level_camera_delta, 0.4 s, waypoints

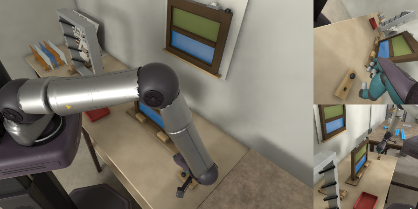R 128 775 442, 29 92 26, -67 0 74, 19, tips 17 23 106, 17 71 107, 6 43 74, -9 40 66, -22 39 60. Camera 845, 0 68 73, 100 0 0

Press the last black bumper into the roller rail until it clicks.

R500533499500500500501t500500500m500501499l501501500
